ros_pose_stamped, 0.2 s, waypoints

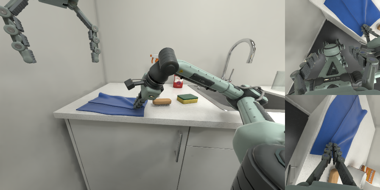R 462 -289 30, 64 -2 -77, 68 -46 57, 3. L 429 -74 223, 1 0 -100, 0 -100 0, 105. Camera 140 -59 222, 73 -60 -34, -63 -77 0
right_pose: {position: {x: 0.4621, y: -0.2892, z: 0.0304}, orientation: {x: 0.805, y: 0.487, z: 0.283, w: 0.186}}
right_gripper: {position: 0.0025}
left_pose: {position: {x: 0.4288, y: -0.0741, z: 0.2228}, orientation: {x: -1.000, y: 0.002, z: -0.007, w: 0.000}}
left_gripper: {position: 0.1046}

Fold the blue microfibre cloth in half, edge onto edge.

right_pose: {position: {x: 0.4707, y: -0.2897, z: 0.0284}, orientation: {x: 0.799, y: 0.496, z: 0.289, w: 0.181}}
right_gripper: {position: 0.0000}
left_pose: {position: {x: 0.4703, y: -0.0835, z: 0.2028}, orientation: {x: -0.999, y: 0.007, z: -0.051, w: -0.002}}
left_gripper: {position: 0.0646}
